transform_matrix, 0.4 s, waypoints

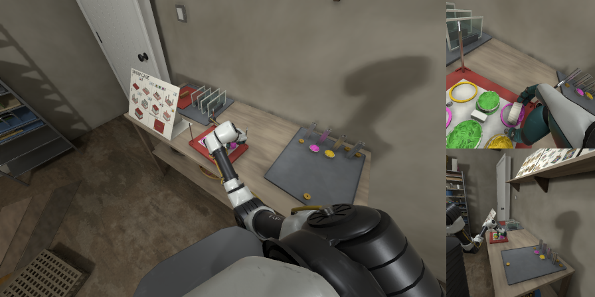R 530 -332 60, 18 4 -98, 34 -94 3, 55, tips 15 12 125, 24 82 125, 7 82 126, -10 40 66, -22 40 59. Base. Camera 77 -39 637, 58 -30 -76, -45 -89 1
matrix: 0.923 0.339 0.184 0.530 0.338 -0.940 0.037 -0.332 0.185 0.028 -0.982 0.060; gripper: 0.055; thumb: 0.015 0.012 0.125; index: 0.024 0.082 0.125; middle: 0.007 0.082 0.126; ring: -0.010 0.040 0.066; little: -0.022 0.040 0.059
base: 0.000 0.000 0.000

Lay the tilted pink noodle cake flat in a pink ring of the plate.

matrix: 0.922 0.339 0.185 0.531 0.338 -0.940 0.037 -0.332 0.186 0.029 -0.982 0.059; gripper: 0.045; thumb: 0.015 0.017 0.125; index: 0.024 0.077 0.125; middle: 0.007 0.077 0.126; little: -0.021 0.040 0.059
base: 0.000 0.000 0.001
